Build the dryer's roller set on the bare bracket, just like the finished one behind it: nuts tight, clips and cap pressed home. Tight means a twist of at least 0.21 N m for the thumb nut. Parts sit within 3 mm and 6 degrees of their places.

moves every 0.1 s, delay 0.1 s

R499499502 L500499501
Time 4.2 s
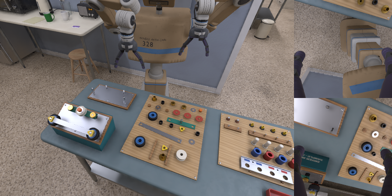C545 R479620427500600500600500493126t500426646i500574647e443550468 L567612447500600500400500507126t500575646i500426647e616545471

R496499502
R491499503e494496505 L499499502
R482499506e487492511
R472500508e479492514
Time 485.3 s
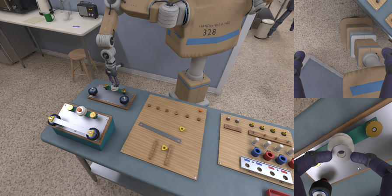C545 R448674452500600500559500419027t500475631i500519631e462561485 L664577439500600500407500463126t500575646i500426647e698509482

R499502500
R500502500
R500502500
R501502501
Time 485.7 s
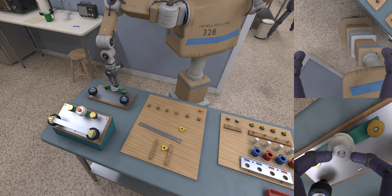C545 R448675452500600500559500419027t500475631i500519631e461562484 L664577439500600500407500463126t500575646i500426647e698509482

R501502501
R501501501
R501502501
R500502501
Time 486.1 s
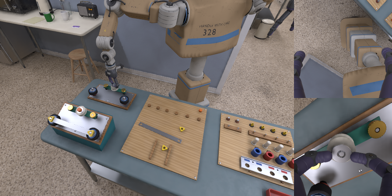C545 R448677452500600500559500419027t500475631i500519631e461563484 L664577439500600500407500463126t500575646i500426647e698509482

R500502500
R501503501
R501502501
hold
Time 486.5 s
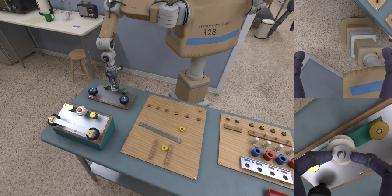C545 R448678452500600500559500419027t500475631i500519631e461564483 L664577439500600500407500463126t500575646i500426647e698509482

hold
Rt500503498i500495498
Rt500501499i500498499
Rt500499500i500501500
Rt500497500i500504500
Rt500494500i500506500
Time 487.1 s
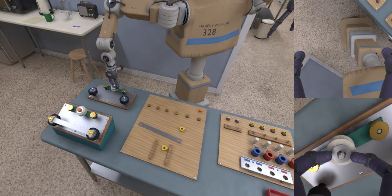C545 R448678452500600500559500419029t500474630i500520631e461564483 L664577439500600500407500463126t500575646i500426647e698509482

Rt500494500i500511500
hold
Rt500499500i500506500
hold
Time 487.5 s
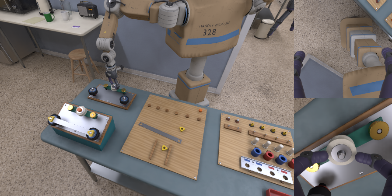C545 R448678452500600500559500419045t500469630i500530631e461564483 L664577439500600500407500463126t500575646i500426647e698509482

hold
hold
R501495501
R501491500
R500489500
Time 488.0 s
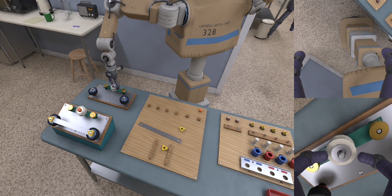C545 R448677452500600500559500419045t500469630i500530631e461563483 L664577439500600500407500463126t500575646i500426647e698509482

R500488500
R501488501
R501490501
hold
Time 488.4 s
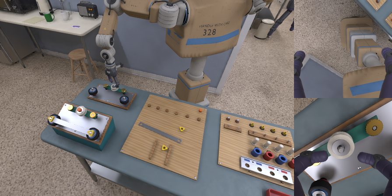C545 R448672452500600500559500419045t500469630i500530631e462560484 L664577439500600500407500463126t500575646i500426647e698509482

hold
hold
R503496498t500502500i500494500
R505494496
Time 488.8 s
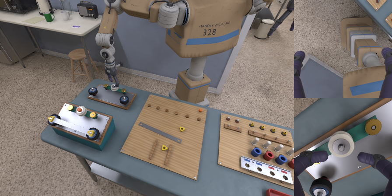C545 R448672452500600500559500419044t500469630i500530631e462559484 L664577439500600500407500463126t500575646i500426647e698509482

R509493492500501500500t500506500
R513492488500502500500t500504499i500498498
R517492483500505500500t500503500i500499500
R520493477500509500500t500500499i500497499
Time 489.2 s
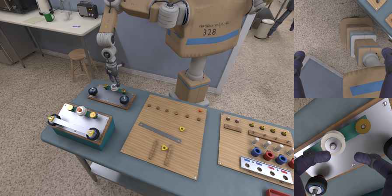C545 R453669446500600500556500417033t500474630i500524630e461558482 L664577439500600500407500463126t500575646i500426647e698509482

R525494473500511500500t500501499i500494498
R528496470500512500500t500501500i500501500
R530497468500514500500e492512474
R530497468500514500500t500500501
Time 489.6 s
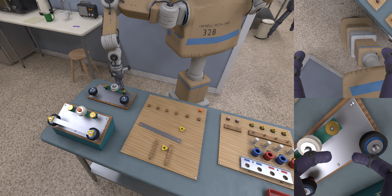C545 R465667432499600500539501408031t500475630i500523630e457561472 L664577438500600500407500463126t500575646i500426647e697509482

R529498469500513500500
R530499470500514499500
R529500470499514499500
R528500471500514500500
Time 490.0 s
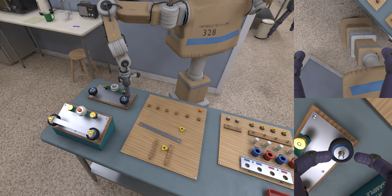C545 R477668418500600500519500402033t500475630i500525630e455565455 L664577438500600500407500463126t500575646i500426647e697509483

R527501472500513500500e503511458
R528502470500513500500
R527503472500514500500
R527504472499514500500
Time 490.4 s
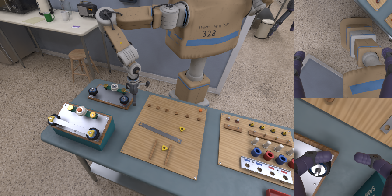C545 R488669406499600501502501400033t500475630i500525630e458569436 L664577438500600500407500463126t500575646i500426647e697510483

R528506471499514500500
R528506470500513500500
R529507469500513500500e524503458
R529508470499514500500
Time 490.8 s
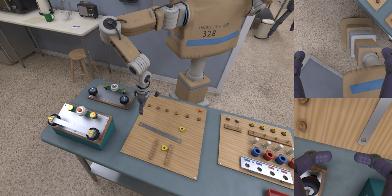C545 R501673390499600501478501402033t500475630i500525630e467572417 L664577438500600500407500463126t500575646i500426647e697509483

R528508470499514500500e527504465
R525507471499513500500 Le497503501
R523507475499512500500e525505474
R520509480499510500500
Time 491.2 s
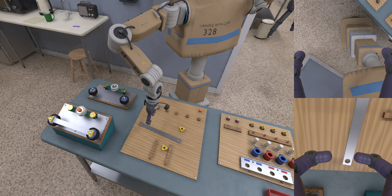C545 R512677379500600501461501408033t500475630i500525630e478575403 L664577438500600500407500463126t500575646i500426647e697509483

R516507483499506500500
R514507488
R511504491
R507502494
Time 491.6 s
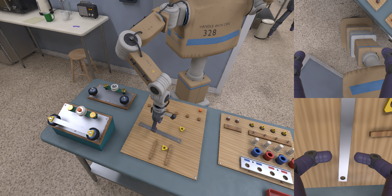C545 R519681371500600501454500411033t500475630i500525630e486577397 L664577438500600500407500463126t500575646i500426647e697509483

R504500498
hold
hold
hold
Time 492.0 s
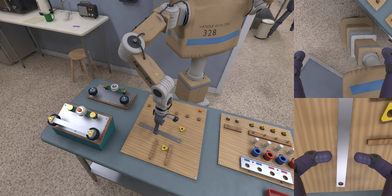C545 R520681370500600500454500411033t500475630i500525630e487577396 L664577438500600500407500463126t500575646i500426647e697509483

R500501501
R500503501
R500506502
R500508502500501500500
R500508502
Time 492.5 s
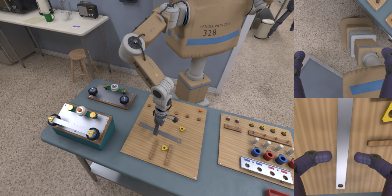C545 R519685370500600501453500411033t500475630i500525630e487579396 L664577438500600500407500463126t500575646i500426647e697509483

R500507502
R500508502
R501507501
R501505501
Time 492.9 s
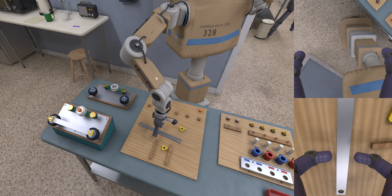C545 R519688370500600501453500412033t500475630i500525630e489581396 L664577438500600500407500463126t500575646i500426647e697509483

R500503502
hold
R500499501
hold
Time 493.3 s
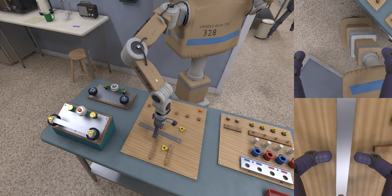C545 R519690370500600501453500412033t500475630i500525630e489582396 L664577438500600500407500463126t500575646i500426647e697509483

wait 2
R501500501
R501502501
R500502501
R500501501
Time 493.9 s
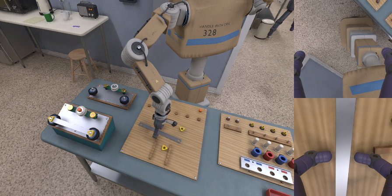C545 R519691370500600501453500412033t500475630i500525630e490583396 L664577438500600500407500463126t500575646i500426647e697509483

hold
R501500502
hold
hold
R500499501i500499501
hold
hold
R501499502i500500501
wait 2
Rt500505500i500495501
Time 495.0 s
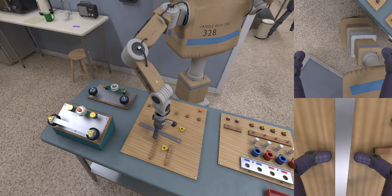C545 R519691370500600500453500412032t500475630i500524630e490583396 L664577438500600500407500463126t500575646i500426647e697509483

hold
Ri500495500
Rt500503500i500495500
Ri500495500
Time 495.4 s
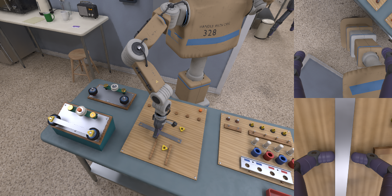C545 R519691370500600500453500412021t500481630i500518630e490583396 L664577438500600500407500463126t500575646i500426647e697509483

Rt500502500i500495500
Rt500498500i500499500
Rt500500499i500497498
Rt500502499i500495498
Rt500502499
Rt500503499
Ri500495498
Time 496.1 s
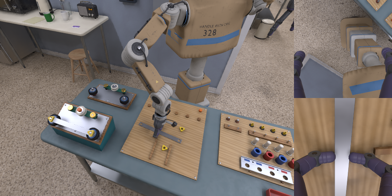C545 R519691370500600501453500412018t500481629i500516630e490583396 L664577438500600500407500463126t500575646i500426647e697509483

hold
R500500501
hold
Ri500495499
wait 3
R500499502
R500498502
R500496501
R500493501
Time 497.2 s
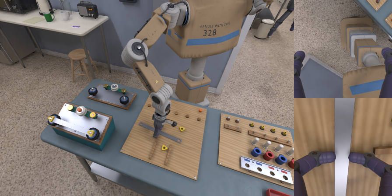C545 R519691370500600501453500412018t500481629i500516630e489582396 L664577438500600500407500463126t500575646i500426647e697509483

R501490501t500504499i500494498
R501488501t500505498i500493497
R501489502t500506498i500492496
R501490501t500507497i500491495
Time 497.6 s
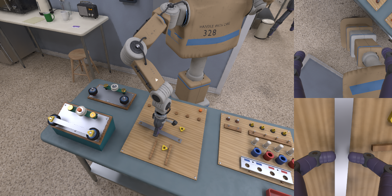C545 R519687370500600500453500412018t500481630i500515631e488581396 L664577438500600500407500463126t500575646i500426647e697509483

R501492501
R500494502i500493497
Rt500502500i500496500
R501499501t500502500
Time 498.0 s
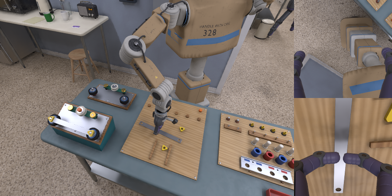C545 R519685370500600500453500412001t500488627i500506627e487580396 L664577438500600500407500463126t500575646i500426647e697509483

Rt500503500i500497500
Rt500503500i500497500
Rt500503500i500496500
Rt500503499i500496499
Rt500491502i500514503
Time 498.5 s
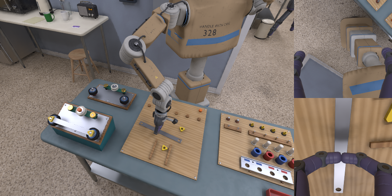C545 R519686370500600501453500412000t500490628i500504628e487580396 L664577438500600500407500463126t500575646i500426647e697509483

R501499502t500484502i500521503
R501500503i500519502
R501501504
R501502504500501500500
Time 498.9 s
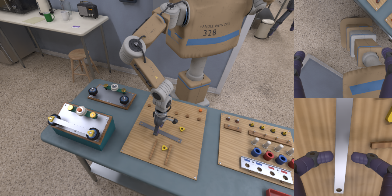C545 R520686370500600500453500412031t500475630i500523630e488580396 L664577438500600500407500463126t500575646i500426647e697509483

R501503503
R501504502
R501504502500501500500
R501503502
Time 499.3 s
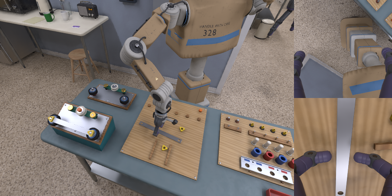C545 R520689371500600501452501412033t500475630i500524630e488582396 L664577438500600500407500463126t500575646i500426647e697509483

R500502502
R500501502
hold
R500499501
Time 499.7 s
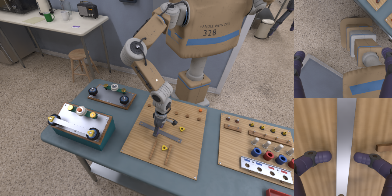C545 R520690371500600501452501412033t500475630i500524630e488582396 L664577438500600500407500463126t500575646i500426647e697509483

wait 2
R501499501
R501502500
R501505500
R501506500
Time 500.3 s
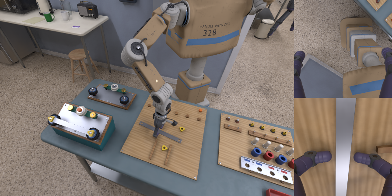C545 R520691371500600501452501412033t500475630i500524630e489583396 L664577438500600500407500463126t500575646i500426647e697509483

R501506501
R501505501i500501502
R501503501t500500502
hold
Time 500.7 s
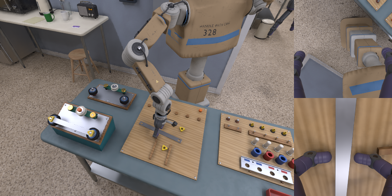C545 R520692371500600501452501412033t500475629i500524629e490584396 L664577439500600500407500463126t500575646i500426647e697509483

R501502501i500501503
Rt500501502
R501502501t500501503i500501504
hold
Ri500502503
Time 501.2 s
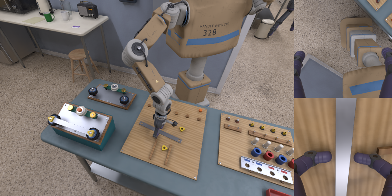C545 R520691371500600501452501412032t500475630i500524630e490583396 L664577439500600500407500463126t500575646i500426647e697509483

Rt500500502i500502503
hold
Rt500504500i500496501
Ri500495501
R500502501i500495500
R500502502t500503501i500495501
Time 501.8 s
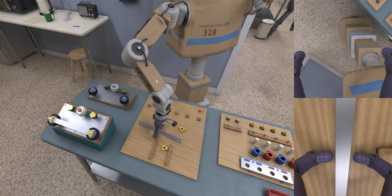C545 R520691370500600501452500412026t500478630i500521630e490583396 L664577438500600500407500463126t500575646i500426647e697509483

Ri500496501
R500502502t500502501i500496501
Rt500503501i500501501
Rt500503500
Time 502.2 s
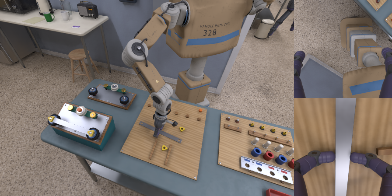C545 R520691371500600501452501412020t500482630i500518630e490583396 L664577439500600500407500463126t500575646i500426647e697509483

Rt500499500i500499500
R499503501t500501499i500494498
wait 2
R500502502i500496500
hold
R500503502
hold
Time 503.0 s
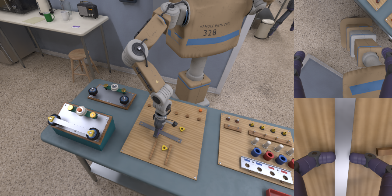C545 R520692370500600501452500412019t500481628i500517629e490584396 L664577439500600500407500463126t500575646i500426647e697509483

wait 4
R500502502
hold
R500503502
hold
hold
hold
R500502502
hold
R500503502
hold
hold
hold
R500501502
R500499502
R499498503
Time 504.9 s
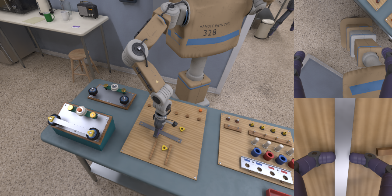C545 R520692370500600501452501412019t500481629i500516629e490584396 L664577438500600500407500463126t500575646i500426647e697509483

R498499504
R496500504
R494500505t500503500i500496499
R492500506
